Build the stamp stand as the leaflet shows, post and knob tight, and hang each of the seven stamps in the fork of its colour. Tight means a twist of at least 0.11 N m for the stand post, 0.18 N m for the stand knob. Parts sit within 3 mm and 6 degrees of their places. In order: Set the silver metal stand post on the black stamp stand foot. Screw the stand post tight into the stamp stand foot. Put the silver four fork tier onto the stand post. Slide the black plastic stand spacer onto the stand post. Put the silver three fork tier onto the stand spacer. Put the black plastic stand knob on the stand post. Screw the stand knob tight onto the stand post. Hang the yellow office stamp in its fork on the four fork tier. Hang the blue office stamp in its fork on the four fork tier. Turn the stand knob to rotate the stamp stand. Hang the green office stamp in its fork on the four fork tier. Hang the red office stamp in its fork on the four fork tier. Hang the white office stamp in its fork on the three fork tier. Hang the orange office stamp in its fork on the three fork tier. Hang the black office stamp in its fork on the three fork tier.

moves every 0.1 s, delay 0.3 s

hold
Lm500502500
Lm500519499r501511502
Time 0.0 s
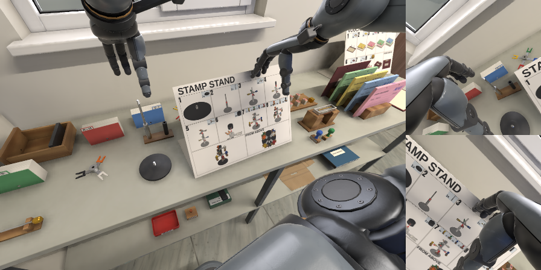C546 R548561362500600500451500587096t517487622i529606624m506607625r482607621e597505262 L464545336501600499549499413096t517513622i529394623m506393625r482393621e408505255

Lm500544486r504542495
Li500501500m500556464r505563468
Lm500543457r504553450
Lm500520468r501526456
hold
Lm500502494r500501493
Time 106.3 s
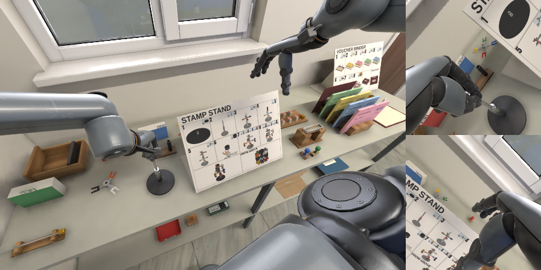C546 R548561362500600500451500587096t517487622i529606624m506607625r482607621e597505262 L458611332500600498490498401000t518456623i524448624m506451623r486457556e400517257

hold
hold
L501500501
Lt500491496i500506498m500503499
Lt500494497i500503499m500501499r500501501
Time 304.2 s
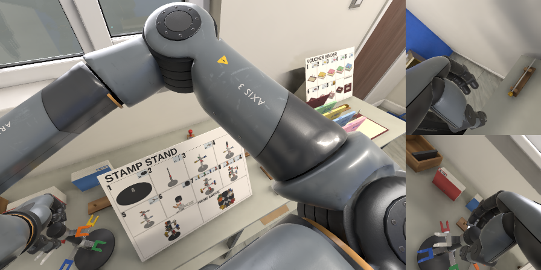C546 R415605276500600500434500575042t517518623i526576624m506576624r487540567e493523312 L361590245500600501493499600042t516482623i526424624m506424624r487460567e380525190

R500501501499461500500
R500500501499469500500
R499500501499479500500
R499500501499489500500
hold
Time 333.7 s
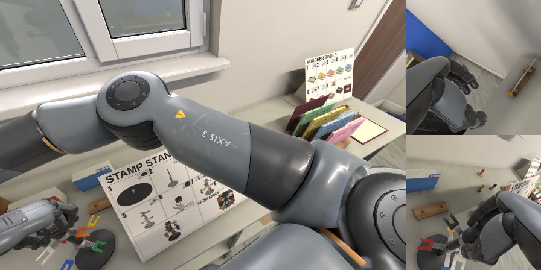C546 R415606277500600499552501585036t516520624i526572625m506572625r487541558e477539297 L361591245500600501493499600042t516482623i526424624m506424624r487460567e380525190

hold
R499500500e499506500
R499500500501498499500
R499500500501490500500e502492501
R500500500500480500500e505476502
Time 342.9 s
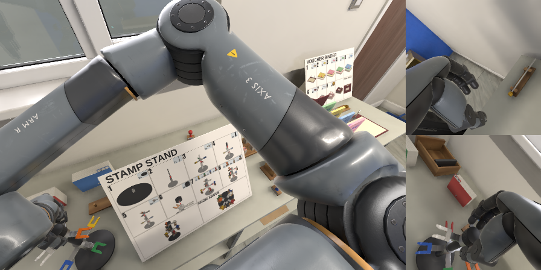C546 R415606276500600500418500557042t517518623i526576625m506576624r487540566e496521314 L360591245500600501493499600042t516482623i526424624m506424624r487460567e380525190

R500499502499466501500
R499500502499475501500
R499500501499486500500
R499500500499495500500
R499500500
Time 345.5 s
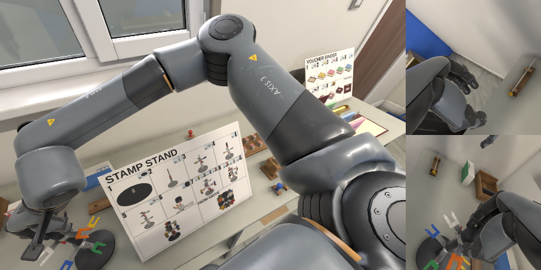C546 R415606276500600499400500501023t516524623i525564625m506563625r487540564e509528325 L360591245500600501493499600042t516482623i526424624m506424624r487460567e380525190

R500500499500528500500t502513497i499493498m500494498r500500497
R499500499500528500500t503515496i499492497m500493497r500500497
R499500499501528499500
R499500499501528499500r500501498
R499500499500527500500i499493498m500494498
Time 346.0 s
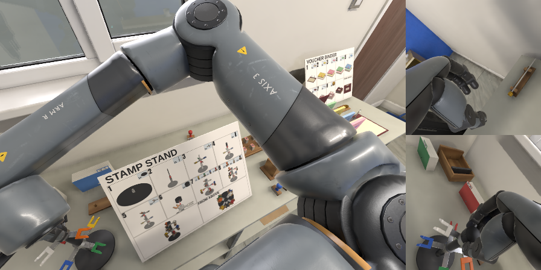C546 R415606277499600499414500551021t516525623i525564625m506562624r487540560e501522318 L360591245500600501493499600042t516482623i526424624m506424624r487460567e380525190

R499500499500527500500
R499500499500528500500r500501499
R499500499500528499500
R499500499500528499500
R499500499500528500500
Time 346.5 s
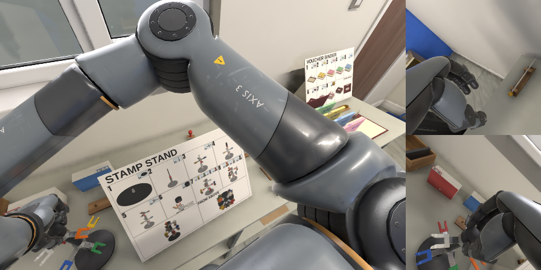C546 R415606277499600500451500587021t516525623i525563624m506562624r487541558e490522309 L360591245500600501493499600042t516482623i526424624m506424624r487460567e380525190

R499500499500528500500
R499500500499528499500
R499500500499527499500
R498500499500527500500e489521492
R498500499500527500500e491530496
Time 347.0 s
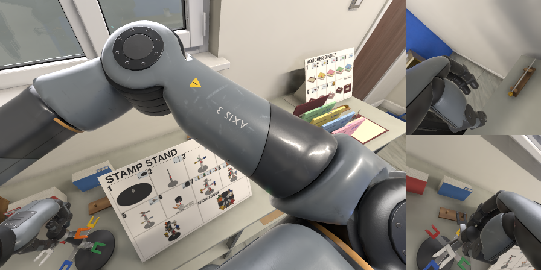C546 R415606277499600500502500600021t516525623i525564624m506562624r487542557e482526301 L360591245500600501493499600042t516482623i526424624m506424624r487460567e380525190

R499501500499523500500e494528498
R500501500499517500500e496523499
R500500500500510500500
hold
hold
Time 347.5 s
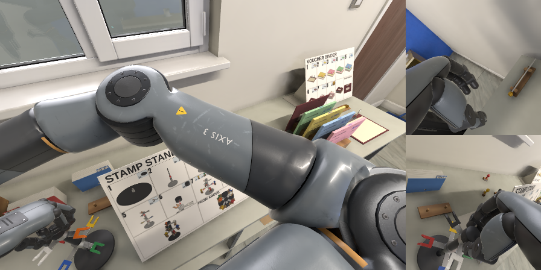C546 R415606277500600500547500588021t516525623i525564624m506562624r487542557e477537297 L361591245500600501493499600042t516482623i526424624m506424624r487460567e380525190

R499500500499500500500t502509499i500495499m500496499
Rt500501500i500499500m500499500
Rt500499500i500501500m500501500
Rt500499500i500501500m500502500
Rt500498500i500502500m500502500
Rt500498500i500503500m500502500
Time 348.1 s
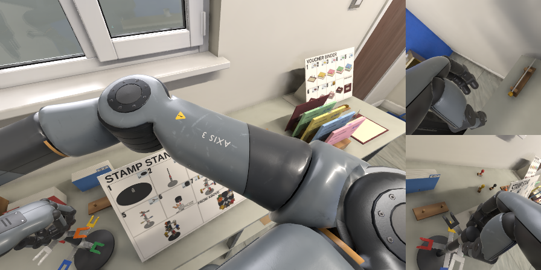C546 R415606277499600500552500585022t516525623i525564625m506562625r487542557e476540297 L360591245500600501493499600042t516482623i526424624m506424624r487460567e380525190

Rt501493500i501509500m500510499r500499503
Rt501494500i501509500m500513499r500499505
Rt501497500m500510499r500499505
Rm500503500r500499506
Rr500499505
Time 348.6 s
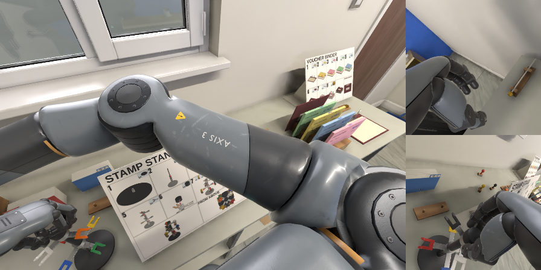C546 R415606277499600500552500585031t516521623i525569625m506568625r487542558e476540297 L361591245500600501493499600042t516482623i526424624m506424624r487460567e380525190

hold
hold
R500500499500500499500
R500500498500497499500
R500500499500488500500e503488502
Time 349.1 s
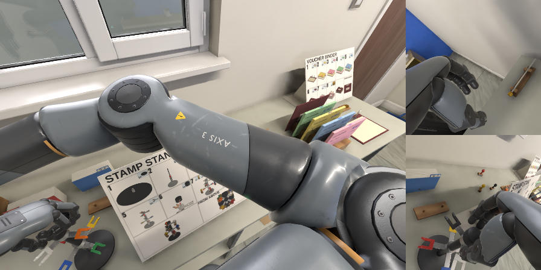C546 R415606277499600500552500585041t517518623i526575625m506576624r487540566e476540297 L361591245500600501493499600042t516482623i526424624m506424624r487460567e380525190

R500499500500478500500e507476505
R501499500499467500500e511471509
R501499500499459501500
R501499500500457501500
R500499500500457500500
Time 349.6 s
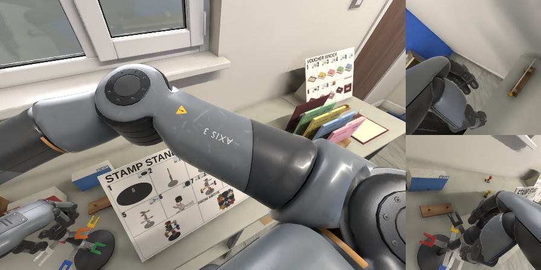C546 R415606277500600500536500593041t517518623i526575625m506576624r487540566e478535297 L361591245500600501493499600042t516482623i526424624m506424624r487460567e381525190

R501500500500457500500
R501500500500458501500
R501499500499458500500
R501499500499457500500
R501500500499457501500
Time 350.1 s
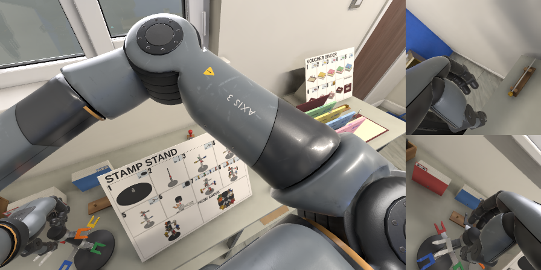C546 R415606276500600500457500590041t517518623i526575625m506576624r487540566e488525308 L361591245500600501493499600042t516482623i526424624m506424624r487460567e380525190

R501500501499457501500
R500500501499457500500
R500501501499461500500e519513516
R499500502499469501500
R499500501499480501500
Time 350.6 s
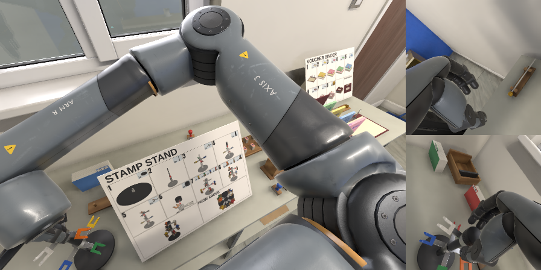C546 R415606276500600500404500529041t517518623i526575625m506576624r487540566e504526322 L360591245500600501493499600042t516482623i526424624m506424624r487460567e380525190

R499501501499491500500
hold
hold
R500499499500500500500
Rt500504500i500495500m500496500
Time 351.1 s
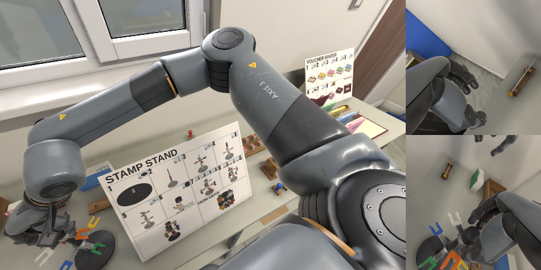C546 R415606276500600499402500480041t517518623i526575625m506576624r487540566e511533327 L361591245500600501493499600042t516482623i526424624m506424624r487460567e380525190

Rt500505500
Ri500495500m500496500
Rt500504500i500495500m500496500
Rt500503500i500495500m500496500
Rt500499500i500495500m500496500
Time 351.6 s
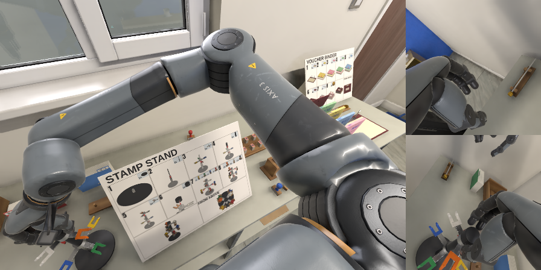C546 R415606276500600499402500480036t517521623i526572625m506573624r487540566e510533328 L361591245500600501493499600042t516482623i526424624m506424624r487460567e380525190

Ri500495500m500496500
Ri500495500m500496500
Ri499495500m500496500
Ri500500499m500496500
Rm500496500
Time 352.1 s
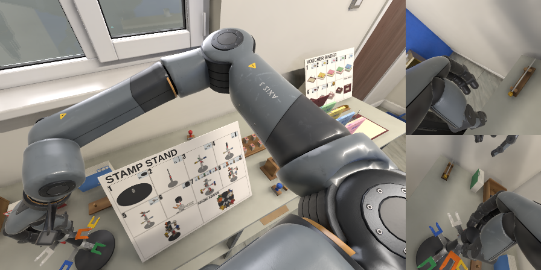C546 R415606276500600499402500480028t517522623i525565625m506568624r487540566e510533328 L360591245500600501493499600042t516482623i526424624m506424624r487460567e380525190

Rm500496500
R501500500500502500500t500501500m500501500
R501501500500507500500t501507499i500498500m500498499
R501501500500514500500t501510498i500496499m500497498r500500497
R500501500500522499500t501507499i500497500m500497499
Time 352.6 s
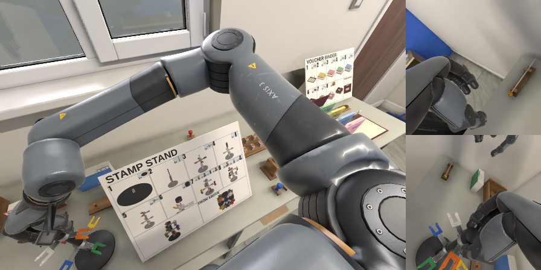C546 R415606276500600499402500480026t517521623i525564624m506563625r487540566e510533328 L361591245500600501493499600042t516482623i526424624m506424624r487460567e380525190

R500501500500526499500t501507499i500496500m500496499r500500497
R500500500501527500500t501509498i500496499m500495498r500500497
R500500500501528500500t501511498i500495498m500494498r500500497
R500500499500528500500t501512498i500495498r500500497
R500500499500528500500t502513497i500494498m500493497r500500497
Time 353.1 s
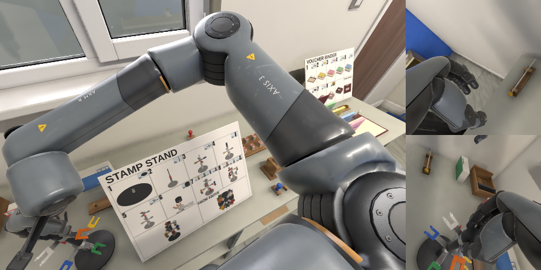C546 R415607276500600499401500511023t517524623i525563625m506563624r487540563e506526324 L360591245500600501493499600042t516482623i526424624m506424624r487460567e380525190

R500500500500528499500t502514497
R500500500500528499500r500501498
R500500499501528499500e481497480
R500500499501527500500
R500500499500527500500r500501499
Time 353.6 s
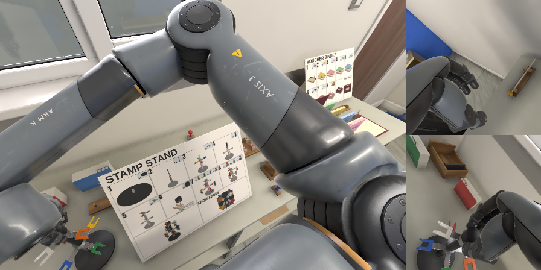C546 R415607276500600499420501559021t516525623i525563624m506563624r487540559e497522316 L360591245500600501493499600042t516482623i526424624m506424624r487460567e380525190

R499500499500528499500
R499500499500528499500
R499500499500527500500t503514497r500501499
R499500499500527500500
R499500499500528499500
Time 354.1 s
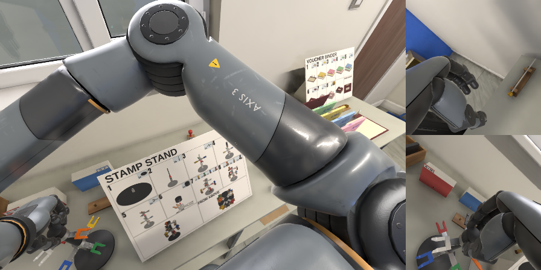C546 R415606277500600499461500592021t516525623i525563624m506563624r487542557e487522306 L360591245500600501493499600042t516482623i526424624m506424624r487460567e380525190

R499500499500528499500
R499500499499527500500e489521493
R499500499499527500500e491528497
R499500500500526500500e492529497
R499500500500520500500e494525497
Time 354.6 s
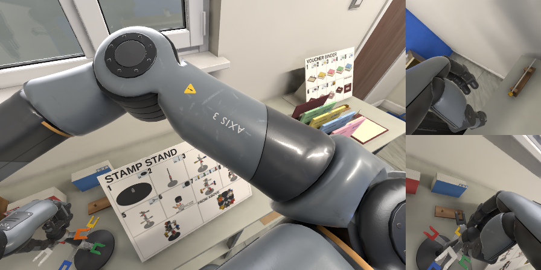C546 R415606277500600500512500599021t516525623i525563624m506563624r486543556e480527298 L360591245500600501493499600042t516482623i526424624m506424624r487460567e380525190

R499501499499513500500
R500500499499506500500
R499500500500502500500
hold
hold
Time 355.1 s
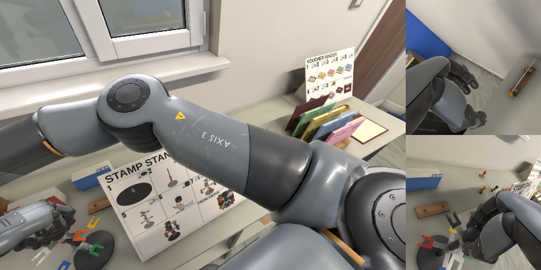C546 R415606277500600500550500586021t516525623i525563624m506563624r486543556e476540296 L361591245500600501493499600042t516482623i526424624m506424624r487460567e380525190

Rt502508498i500496499m500495498
Rt500501500i500499500m500499500
Rt500499500i500501500m500501500
Rt500499500i500502500m500502500
Rt500498500i500503500m500502500
R500500500t500497500i500503500m500502500
Rt501493500i501508500m500509500r500499503
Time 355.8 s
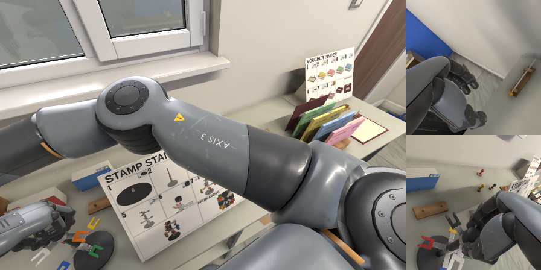C546 R415606277500600500552500585023t516524623i525563624m506564625r486543556e476540296 L360591245500600501493499600042t516482623i526424624m506424624r487460567e380525190

Rt501495500i501509500m500510500r500498506
Rm500508500r500498508
Ri500504500m500503500r500499506
Rr500500504
hold
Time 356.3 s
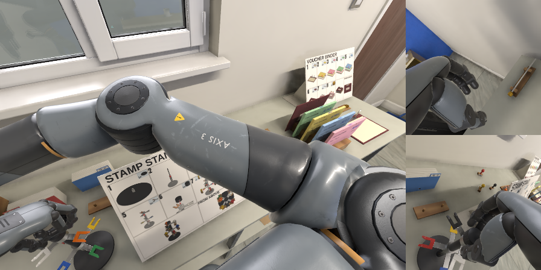C546 R415606277500600500552500585037t516518623i526571624m506573625r487541559e476540296 L361591245500600501493499600042t516482623i526424624m506424624r487460567e380525190

Rr500500502e500504501
R501499498
R500499497500497500500
R500499498500488500500e503489503
R500499499500477501500e506475505
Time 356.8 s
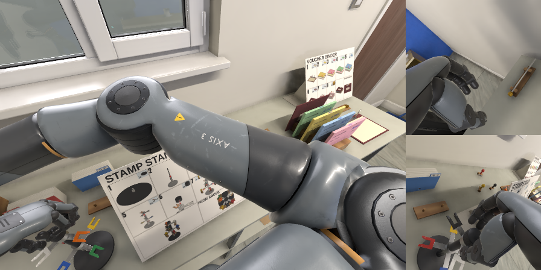C546 R415606277500600500552500585042t516517623i526575624m506576625r487541566e476541296 L361591245500600501493499600042t516482623i526424624m506424624r487460567e380525190

R501499500500467501500e511467508
R501500500500460500500
R501500500500457500500
R501499500500457500500
R501499500500457500500
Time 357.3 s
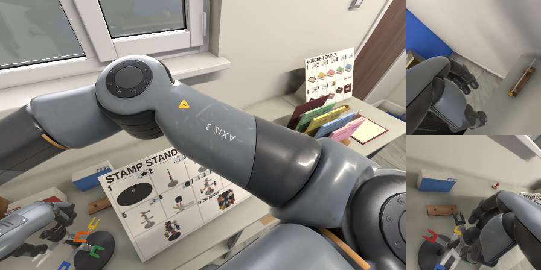C546 R415606276500600500522500598042t516517623i526575624m506576625r487540567e479532298 L361591245500600501493499600042t516482623i526424624m506424624r487460567e380525190

R501500500499457500500
R501500500499458500500
R501499500499458501500
R501500500499457501500
R501500500500457500500
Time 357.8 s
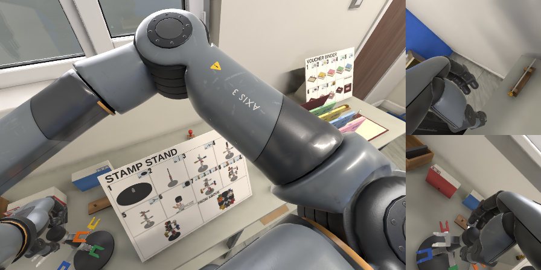C546 R415606275500600500442500582042t517517623i526575624m506576625r487540567e491524311 L361591245500600501493499600042t516482623i526424624m506424624r487460567e380525190

R500500501500457500500
R500500501499460500500e521512517
R499500502498469501500
R499500501499480501500
R499500501499491500500
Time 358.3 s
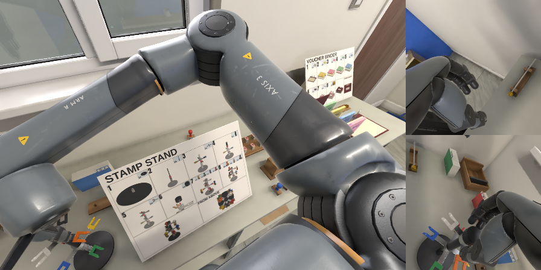C546 R415606275500600500401500513042t517517623i526575624m506576625r487540567e506527324 L360591245500600501493499600042t516482623i526424624m506424624r487460567e380525190

hold
hold
Rt500502500m500498500
Rt500505500i500496500m500495500
Rm500495500
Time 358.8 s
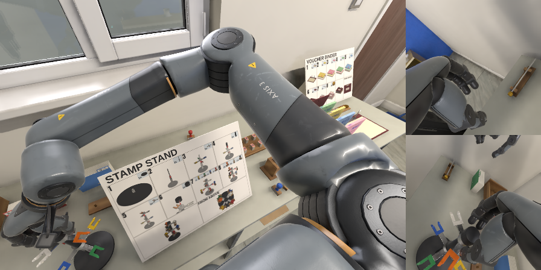C546 R415606275500600499402500480042t517517623i526575624m506576625r487540567e510533327 L361591245500600501493499600042t516482623i526424624m506424624r487460567e380525190

Rt500504500m500495500
Rt500504500i500497500m500495500
Ri500497500m500495500
Rt500503500m500495500
Rt500504500i500497500m500495500
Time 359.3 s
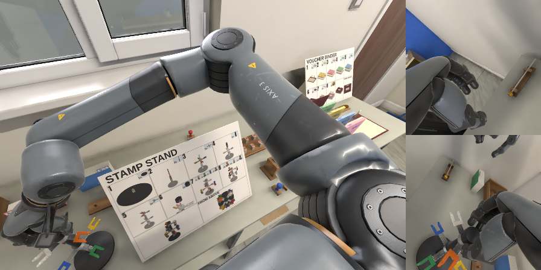C546 R415606275500600499402500480032t517522623i526571624m506570625r487540567e510533327 L361591245500600501493499600042t516482623i526424624m506424624r487460567e380525190

Rt500499500i500497501m500495500
Rm500500499
Ri500496500m500500499
Ri499494500
Ri499494500
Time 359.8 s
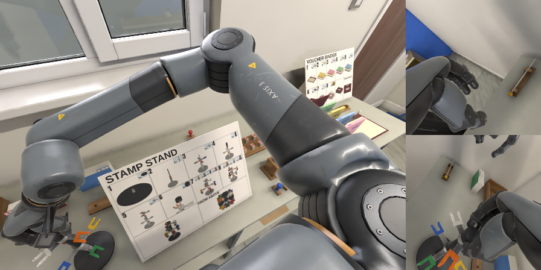C546 R415606275500600499402500480025t517524624i525567625m506565625r487540567e510533327 L361591245500600501493499600042t516482623i526424624m506424624r487460567e380525190

Rt500504500i500498500m500499500
Rt501514497i500494497m500494498r500500498
Rt502523494i499490496m500490496r500500497
Rt503525492i499487495m500489495
Rt502522493i499488496m500490496r500500497
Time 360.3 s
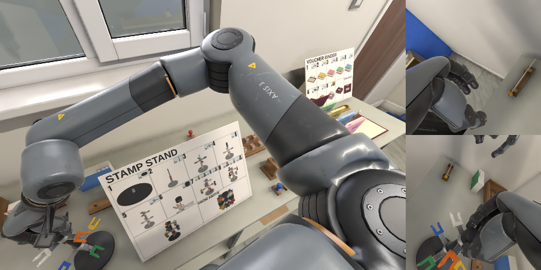C546 R415606275500600499402500480024t516524624i525564625m506565624r487540567e510533327 L361591245500600501493499600042t516482623i526424624m506424624r487460567e380525190

Rt502522493i499487496m500489496r500500497
hold
Rr500500497
hold
R500501500
R500503500r500501497
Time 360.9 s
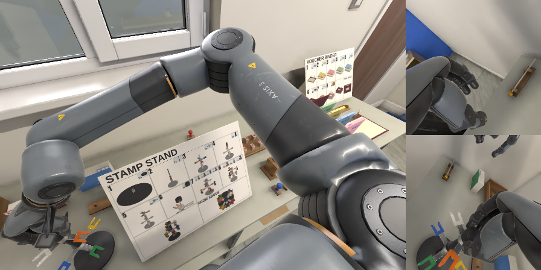C546 R415606275500600499402500480020t517527623i525563625m506564624r487540562e510533327 L361591245500600501493499600042t516482623i526424624m506424624r487460567e380525190

R500505500
R501506500t503526491i499486495m500487495
R501506501500503499500t503529490i499485495m500486494r500501499
R500505501500507499500t504532488i499483494m500485493
R500505500500508499500r500501499
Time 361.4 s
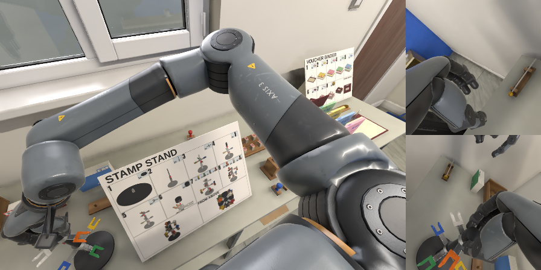C546 R415606275499600499402499480020t516526623i525563625m506563624r487541557e510533328 L360591245500600501493499600042t516482623i526424624m506424624r487460567e380525190

R501505501500509500500i499484494
R501505501501510500500
R500506501501509499500
R500505501500509499500
R501505501500510499500
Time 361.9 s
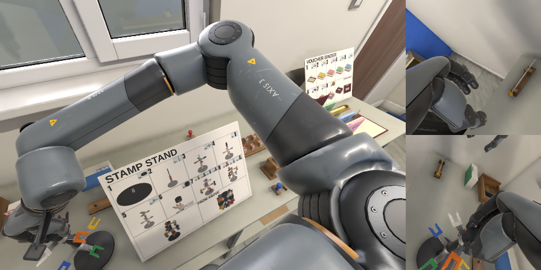C546 R415606275499600499400499493020t515527623i525562624m506563624r486543556e509530326 L360591245500600501493499600042t516482623i526424624m506424624r487460567e380525190

R501505501500510499500
R501506501500509500500
R501505501500509500500
R501505501500510499500t507532487
R500505501500510499500
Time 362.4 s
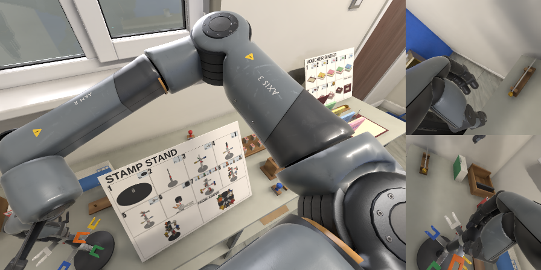C546 R415606275500600499401500511019t515527623i525562624m506563624r486543556e506527324 L360591245500600501493499600042t516482623i526424624m506424624r487460567e380525190

R501505501500509499500
R501505500500509499500
R501505500501510499500
R501505500501510500500
R501505500500509500500
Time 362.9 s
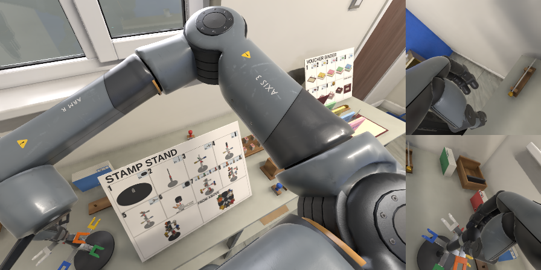C546 R415606275500600499404500527019t515527623i525562624m506564624r486543556e504525322 L360591245500600501493499600042t516482623i526424624m506424624r487460567e380525190

R501505501500507499500
R500505501500505499500t508532488m500484493
R501505500500504499500
R501505500500504499500
R501505500500504499500
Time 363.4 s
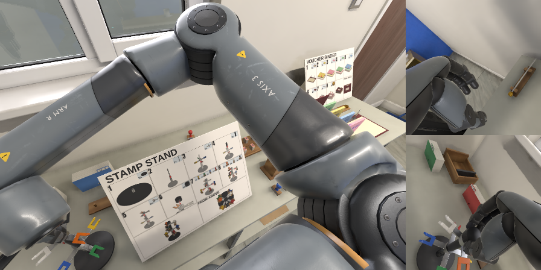C546 R415606275499600500409500542019t515527623i525562624m506564624r486543556e501524319 L360591245500600501493499600042t516482623i526424624m506424624r487460567e380525190

R501505500500503500500
R501505500500503500500
R501505500500504499500
R501505500500504499500
R501505500499503499500
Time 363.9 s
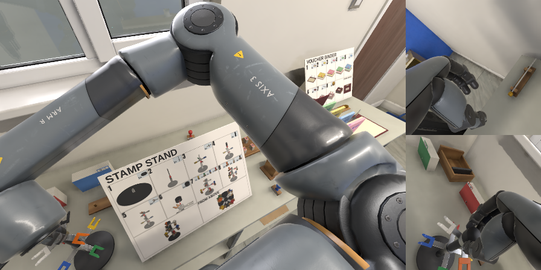C546 R415606275499600500412499547019t515527623i525562624m506563624r486543556e499524318 L360591245500600501493499600042t516482623i526424624m506424624r487460567e380525190

R501505500499503499500
R501505500500504499500
R501505500500504500500
R501505500500504500500
R501505500500503499500
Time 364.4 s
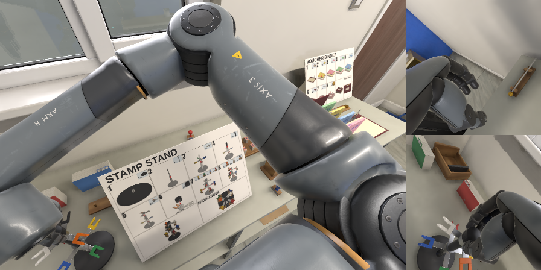C546 R415606275500600499415500552019t515527623i525562624m506563624r486543556e498524317 L360591245500600501493499600042t516482623i526424624m506424624r487460567e380525190

R501505500500503499500t509532487
R501505500500504499500
R501505500500504499500
hold
hold
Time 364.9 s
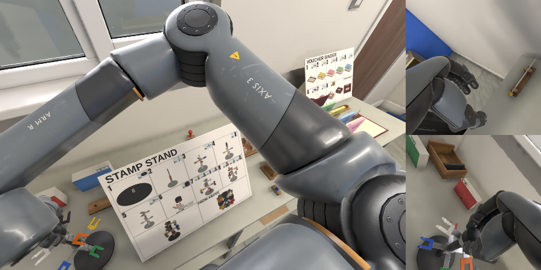C546 R415607275499600500418500557019t516527623i525562624m506563624r486543556e497523316 L360591245500600501493499600042t516482623i526424624m506424624r487460567e380525190

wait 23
Ri499485495
hold
hold
R500506500
R500506500500503499500
R501506500500505499500
R500506500500505500500
R500507500500505500500
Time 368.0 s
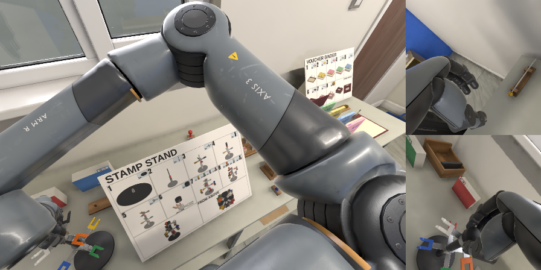C546 R415607276500600500419500559019t516527623i525562624m506563624r486543556e496523316 L360591245500600501493499600042t516482623i526424624m506424624r487460567e380525190

R501507500499505499500
R501506500499505499500
hold
hold
R501507499500501499500
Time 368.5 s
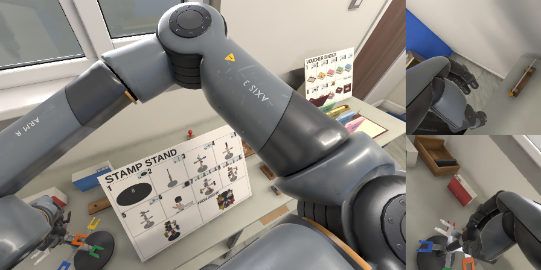C546 R414607276499600499425500566019t516527623i525562624m506563624r486543556e495523315 L360591245500600501493499600042t516482623i526424624m506424624r487460567e380525190

hold
hold
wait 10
R500502500
R500504500
hold
